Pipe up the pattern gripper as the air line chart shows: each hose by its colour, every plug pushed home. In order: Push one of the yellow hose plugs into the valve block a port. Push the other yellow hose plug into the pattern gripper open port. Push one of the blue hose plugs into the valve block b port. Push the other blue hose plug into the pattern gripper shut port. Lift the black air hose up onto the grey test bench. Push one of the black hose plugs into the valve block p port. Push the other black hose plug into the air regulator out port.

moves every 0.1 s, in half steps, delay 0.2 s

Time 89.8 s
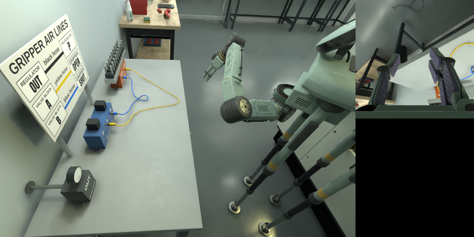C546 R559636477467591527437500422058e570613378

R500540500e500540500
R500536500e500538500
R500536500e500538500
R500538500e500538500
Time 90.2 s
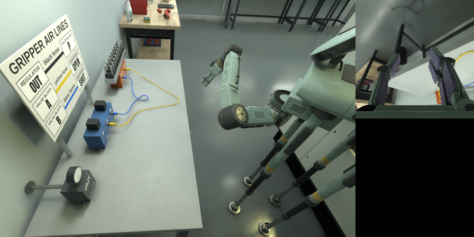C546 R559646477467591527437500422058e570623377

R500538500e500538500
R500540500e500538500
R500540500e500540500
R500538500e500540500
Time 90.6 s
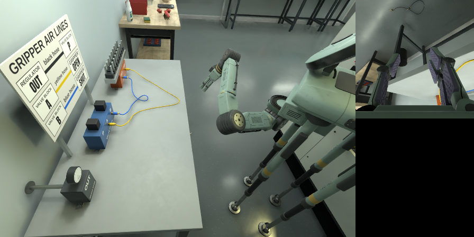C546 R559655477467591527437500422058e570631377

R500540500e500542500
R500540500e500540500
R500540500e500538500
R500536500e500536500
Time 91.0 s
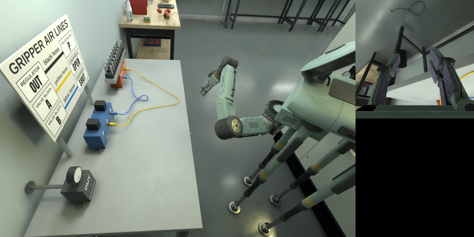C546 R559665477467591527437500422058e570642377

R500536500e500538500
R500536500e500538500
R500540500e500538500
R500536500e500536500
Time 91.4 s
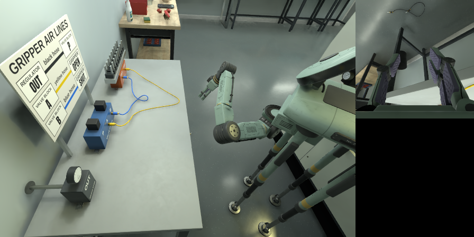C546 R559672477467591527437500422058e570648377

R500536500e500538500
R500536500e500538500
R500540500e500540500
R500542500e500540500
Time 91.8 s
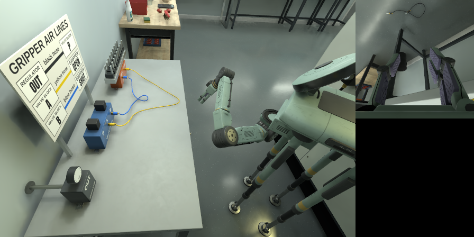C546 R559680477467591527437500422058e570657377

R500542500e500540500
R500538500e500540500
R500540500e500542500
R500540500e500540500
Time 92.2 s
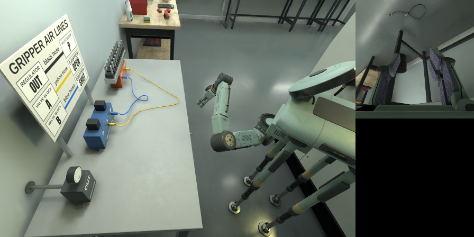C546 R559689477467591527437500422058e570665377

R500538500e500536500
R500536500e500536500
R500538500e500538500
R500538500e500538500
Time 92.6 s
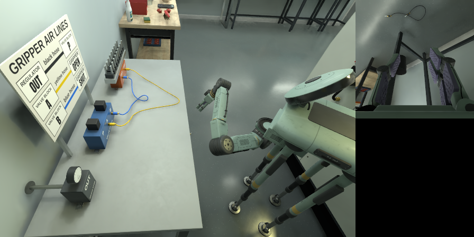C546 R559697477467591527437500422058e570674377

R500538500e500538500
R500536500e500538500
R500538500e500540500
R500542500e500540500
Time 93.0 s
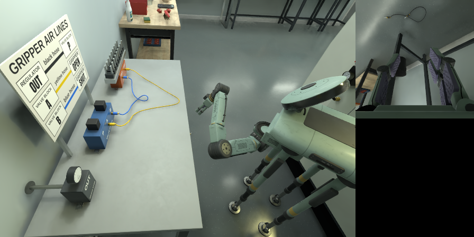C546 R559705477467591527437500422058e570682377

R500540500e500538500
R500536500e500536500
R500536500e500538500
R500536500e502538501
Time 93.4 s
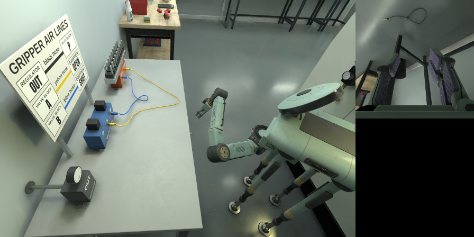C546 R559714477467591527437500422058e570691377

R500534500e500538503
R500526500e500530503
R500520500e502522501
R500516500e502514501
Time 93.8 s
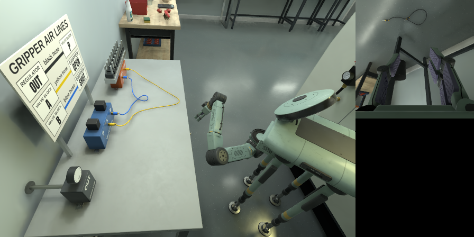C546 R559721477467591527437500422058e570699377

hold
hold
hold
hold
R500502500
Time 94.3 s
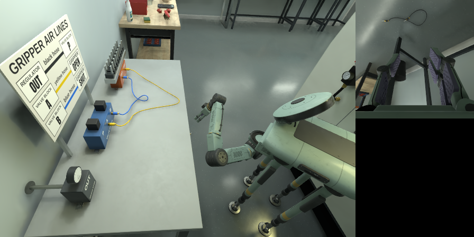C546 R559724477467591527437500422058e570702378

R500506500e500508500
R500518500e500520500
R500534500e500534500
R500548500e498544499
R500552500e498548499
